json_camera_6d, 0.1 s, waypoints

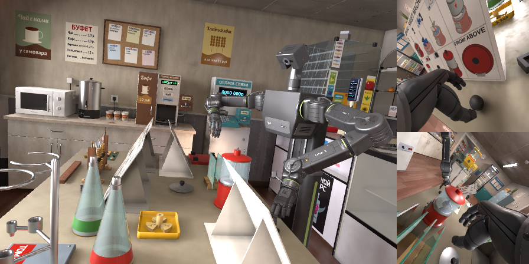R 91 18 1354, -10 99 -5, 16 -3 -99, 30, tips 13 18 104, 18 61 106, 4 60 105, -10 61 102, -23 62 92. L 288 318 976, -11 98 17, 59 -8 80, 53, tips 13 -7 104, 20 -72 105, 5 -72 105, -8 -33 56, -18 -33 50. Base. Camera 508, 11 -98 -17
{"right": {"position": [0.091, 0.018, 1.354], "rotation": [0.982, 0.110, 0.157, 0.161, -0.031, -0.987], "gripper": 0.030, "thumb": [0.013, 0.018, 0.104], "index": [0.018, 0.061, 0.106], "middle": [0.004, 0.060, 0.105], "ring": [-0.010, 0.061, 0.102], "little": [-0.023, 0.062, 0.092]}, "left": {"position": [0.288, 0.318, 0.976], "rotation": [-0.800, -0.186, 0.571, 0.591, -0.077, 0.803], "gripper": 0.053, "thumb": [0.013, -0.007, 0.104], "index": [0.020, -0.072, 0.105], "middle": [0.005, -0.072, 0.105], "ring": [-0.008, -0.033, 0.056], "little": [-0.018, -0.033, 0.050]}, "base": [0.000, 0.000, 0.000]}

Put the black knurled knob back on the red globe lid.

{"right": {"position": [0.091, 0.018, 1.355], "rotation": [0.980, 0.118, 0.160, 0.165, -0.038, -0.986], "gripper": 0.031, "thumb": [0.013, 0.017, 0.105], "index": [0.017, 0.061, 0.106], "middle": [0.004, 0.060, 0.105], "ring": [-0.010, 0.061, 0.102], "little": [-0.024, 0.062, 0.091]}, "left": {"position": [0.285, 0.346, 0.980], "rotation": [-0.799, -0.187, 0.571, 0.591, -0.077, 0.803], "gripper": 0.056, "thumb": [0.013, -0.005, 0.104], "index": [0.020, -0.074, 0.105], "middle": [0.005, -0.074, 0.105], "ring": [-0.009, -0.033, 0.056], "little": [-0.017, -0.032, 0.050]}, "base": [0.000, 0.000, 0.000]}
